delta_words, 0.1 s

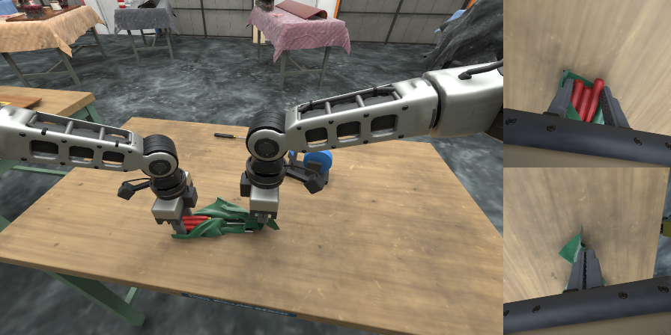R 25 388 266, 0 100 0, -10 0 -100, 2. L -165 451 292, 0 100 0, 4 0 100, 41. Base. Camera 1317, 0 68 73, 100 0 0

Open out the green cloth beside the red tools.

R right 8 down 5 tipaway 0 open 1 L right 0 tipaway 0 close 5 B500500500
